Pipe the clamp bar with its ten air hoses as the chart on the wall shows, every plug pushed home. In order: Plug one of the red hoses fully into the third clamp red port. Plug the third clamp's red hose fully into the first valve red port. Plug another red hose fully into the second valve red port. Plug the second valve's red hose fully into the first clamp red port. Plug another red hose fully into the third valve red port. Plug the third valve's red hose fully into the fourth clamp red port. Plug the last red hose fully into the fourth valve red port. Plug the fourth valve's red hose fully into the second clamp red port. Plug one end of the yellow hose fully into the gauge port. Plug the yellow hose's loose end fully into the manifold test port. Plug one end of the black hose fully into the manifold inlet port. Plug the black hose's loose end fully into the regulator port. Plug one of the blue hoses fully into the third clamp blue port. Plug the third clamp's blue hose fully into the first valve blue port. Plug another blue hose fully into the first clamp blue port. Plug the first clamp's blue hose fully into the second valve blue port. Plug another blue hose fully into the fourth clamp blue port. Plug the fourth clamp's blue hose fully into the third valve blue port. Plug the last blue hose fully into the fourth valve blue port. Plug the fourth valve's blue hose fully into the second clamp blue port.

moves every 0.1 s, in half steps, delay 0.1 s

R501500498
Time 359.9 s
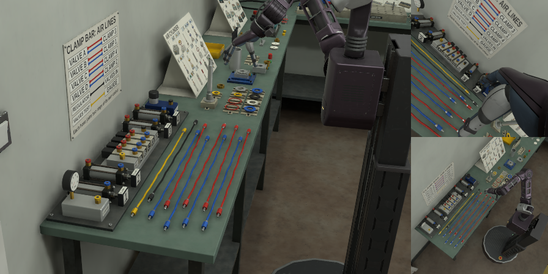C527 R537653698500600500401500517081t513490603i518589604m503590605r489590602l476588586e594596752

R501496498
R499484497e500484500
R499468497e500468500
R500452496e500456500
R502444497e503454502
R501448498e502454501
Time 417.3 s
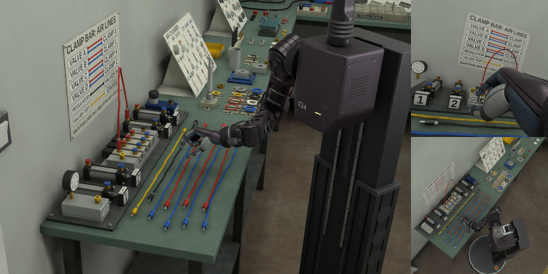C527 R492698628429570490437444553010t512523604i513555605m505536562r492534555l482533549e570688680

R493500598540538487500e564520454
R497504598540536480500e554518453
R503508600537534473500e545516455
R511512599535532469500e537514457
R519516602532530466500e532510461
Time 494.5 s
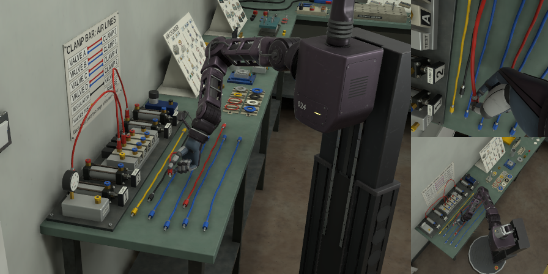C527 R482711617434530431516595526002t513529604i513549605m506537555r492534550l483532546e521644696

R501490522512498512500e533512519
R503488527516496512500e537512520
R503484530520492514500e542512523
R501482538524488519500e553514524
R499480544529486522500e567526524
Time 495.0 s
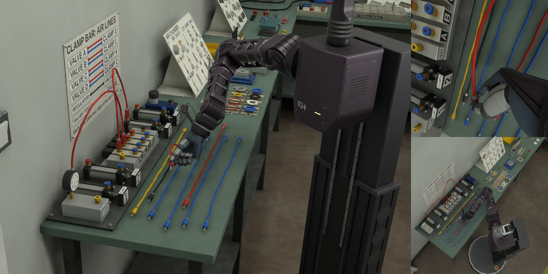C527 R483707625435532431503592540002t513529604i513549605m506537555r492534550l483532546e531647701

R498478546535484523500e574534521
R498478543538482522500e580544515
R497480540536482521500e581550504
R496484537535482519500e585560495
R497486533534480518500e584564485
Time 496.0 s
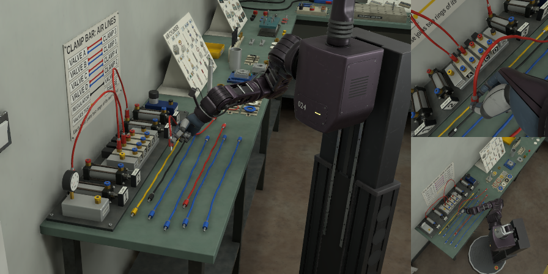C527 R481700644444552436459550576002t513529604i513549605m506537555r492534550l483532546e568674695

R494488526532482512500e545556440
R494488526534480513500e535550442
R493488528537478513500e528542445
R491488532540478515500e519532456
R484482546538480514500e509506489
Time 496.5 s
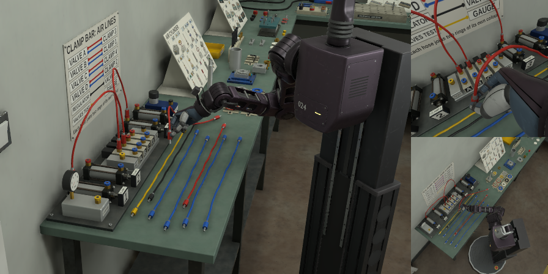C527 R480697652448565444441521578002t513529604i513549605m506537555r492534550l483532546e577686681

R476480565532484512500
R460480588521490508500
R441484600510496503500
R421492597
R405506581
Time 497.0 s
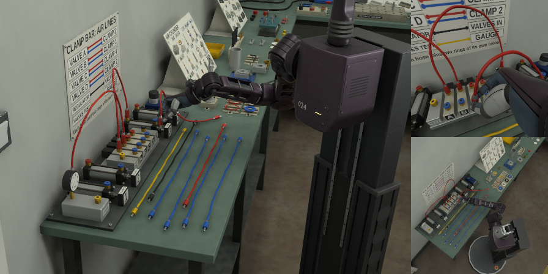C527 R468694674449570450433505575002t513529604i513549605m506537555r492534550l483532546e571677693

R402520556
R404532532
R421536511
R441532497
R467520492
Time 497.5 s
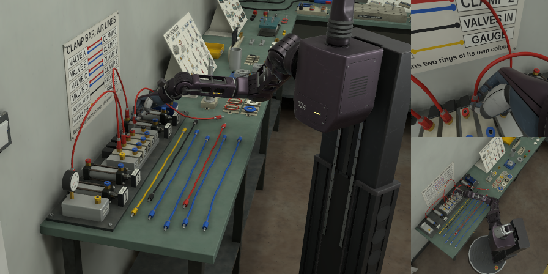C527 R446701682449570450434505575002t513529604i513549605m506537555r492534550l483532546e552674694

hold
R499502495
hold
hold
hold
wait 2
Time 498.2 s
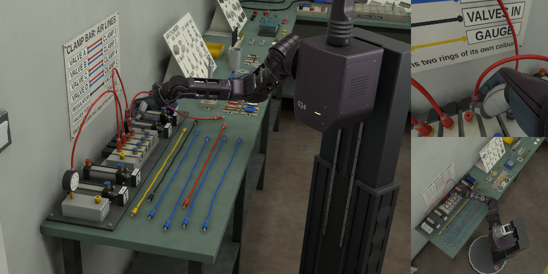C527 R444702682449570450434505575002t513529604i513549605m506537555r492534550l483532546e550674693

R499500497
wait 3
R498500487508500495500
R496502479515500490500
R495504474519500488500
R494506475517500487500
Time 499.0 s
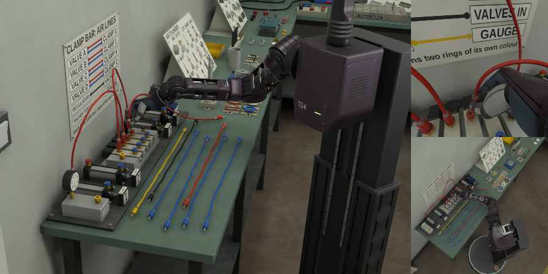C527 R444703679453576456434502575002t513529604i513549605m506537555r492534550l483532546e547674692

R495508481512500491500
R498506487508500495500
R501508494
R502508497501500498500
R501510498
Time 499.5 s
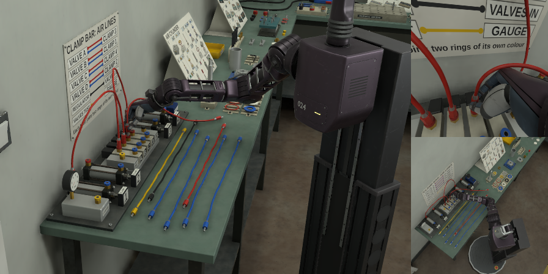C527 R443705676456581461434501575002t513529604i513549605m506537555r492534550l483532546e544674691

R499510497
hold
hold
R501504498
hold
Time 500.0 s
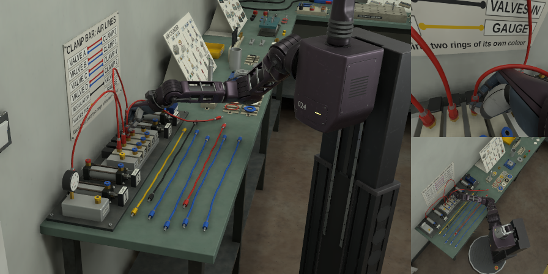C527 R443706676456581461434501575002t514529604i513549605m506537555r492534550l483532546e544675690

hold
hold
R502504497
R502508497
R501512498e502508492
hold
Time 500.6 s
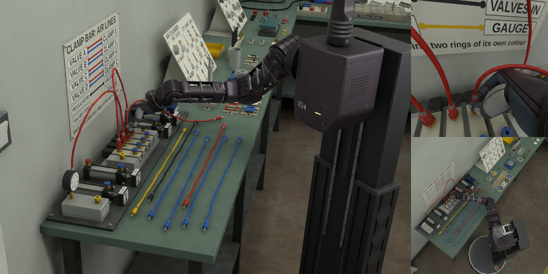C527 R443707676456581461434501575002t514529604i514549605m506537555r492534550l483532546e544675690

hold
hold
hold
R502508497498500499500
R502510497497500501500
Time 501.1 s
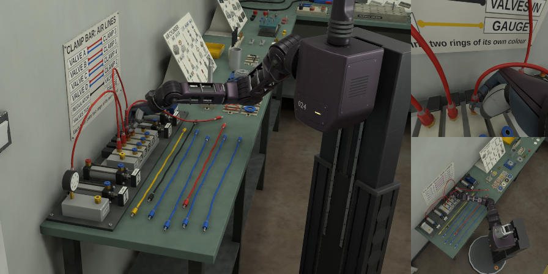C527 R443707677456581461434501575002t514529604i514549605m506537555r492534550l483532546e545675689

R502512497
R502514497
hold
hold
hold
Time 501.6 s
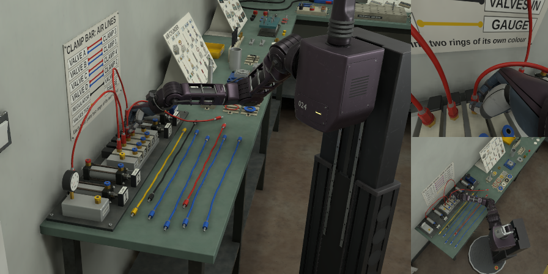C527 R443708676455580460434501575002t514529604i514549605m506537555r492534550l483532546e545676689

R499508497t500509497i501491497
R499504497t499500500i500499500
Rt500498500i500502500
R502502497t500497500i500503500
R500494496505500496500
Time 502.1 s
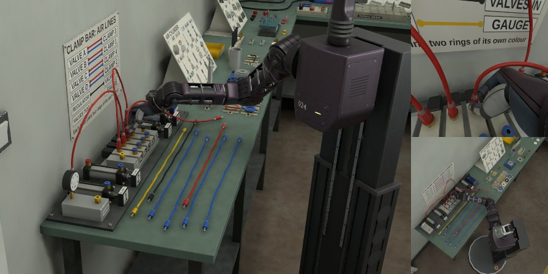C527 R443708676456580460434501575005t514527604i513551606m506537555r492534550l483532546e545676689

R499484497509498493500
R498480496512498491500i500502500m500500501r500500501
R498480496513498489500t499500500m500500502r500500502l500500502
R499486497
Rt498499501i499501500m500498504r500500502l500500502
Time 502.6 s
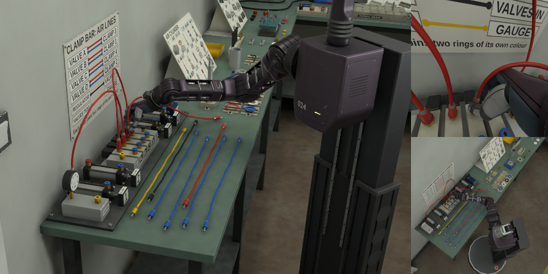C527 R443705676462586466433500575008t514525604i513554605m506537556r492533551l483532547e541672691

Rm500498504l500500503
R501498498r500500502
Rl500500501
Rm500501501r499500502l500501501
hold
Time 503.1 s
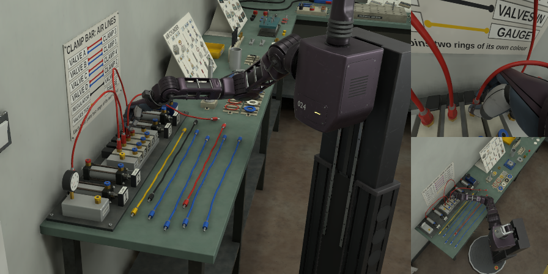C527 R443705676462586467433500574008t512524605i513554605m506535560r492533554l482532550e541672691

R503496499
Rm499501501r500500501
hold
Rm500501501
hold
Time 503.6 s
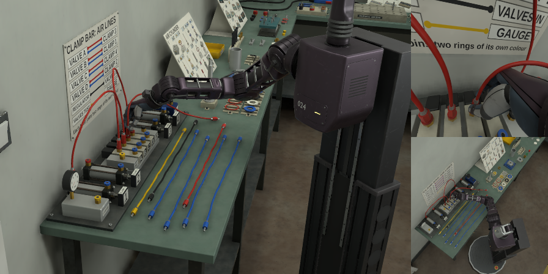C527 R443705676462586467433500574009t512524605i513555605m505537562r492533555l482533550e541672691

Rm500500501
R500496500t500507500i501494500
R500490500
R500490500i501494500
Rt501505498i501496498l500500499
Rt500503499i500498500
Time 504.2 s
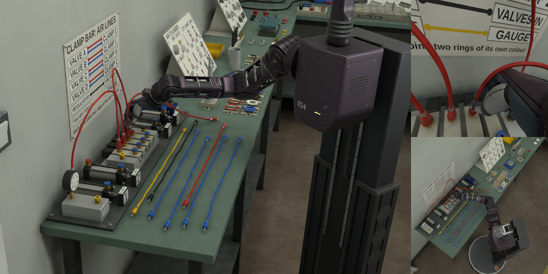C527 R443703677462586466433500574000t512529605i514548605m505536562r492533555l482533550e541671692

hold
R501500498t500507498i500495499
R501504498t502516494i502487494m500500498r500500498l500500498
R501508498t502520492i503483492m500500497
R501512498t502516494i503486494r500500497l501500498
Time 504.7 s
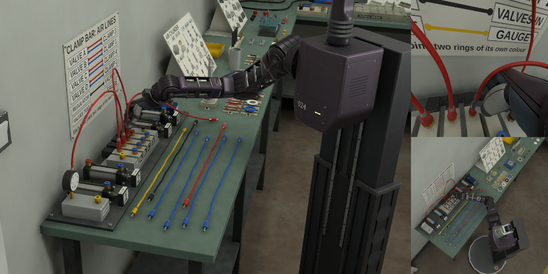C527 R443704677462586466433499574000t513531604i514547605m505536561r492533554l482533548e541672691

R501516498t501517494i502485494m500500497l501501498
R501520498t501520492i501482492m500500497r500500498
R501526498r500500498l500500498
R502530501i503482492m500500497r500500498l500500498
R502534501t500518493i503483493r500500498
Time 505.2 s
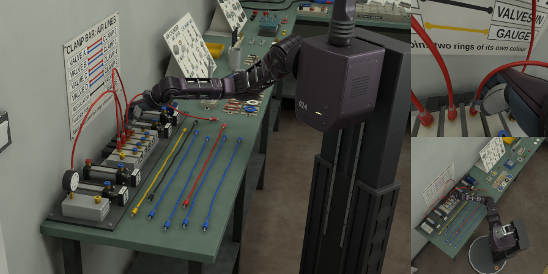C527 R443705677461585466433498574000t516532604i513547605m505537557r492533551l482534545e541672691

R503536499t499517494i503484494m500500498r500500498l500500498
R503536499t498516494i502485494m500500498r500501498
R501536498l500501499
Rt496513495i499486494m500501498r500501499l500501499
Rt495512496i498487495r500501499
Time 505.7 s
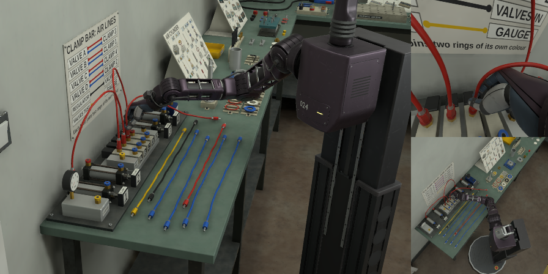C527 R443705677460585466433498574000t519533604i517548606m505537554r492534548l482535543e541672691

R499528497t495511496i498488495
R501516498t496512496i500487495
R501506498r500501499
R501498498t497513495
R501496498e498500499
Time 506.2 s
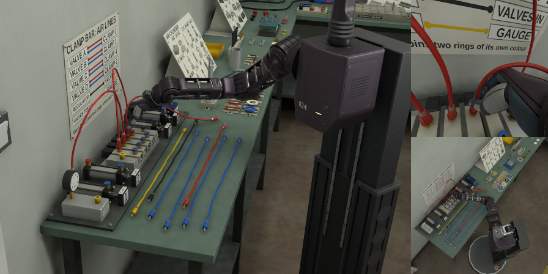C527 R443705677462586466433499574000t516532604i514547605m505538553r492535547l482535543e541671692

R501496498e499502497
R501498498501500498500t498512496i501489496r499501500
hold
Rt499511496i501490496
Rt499507498i501494498
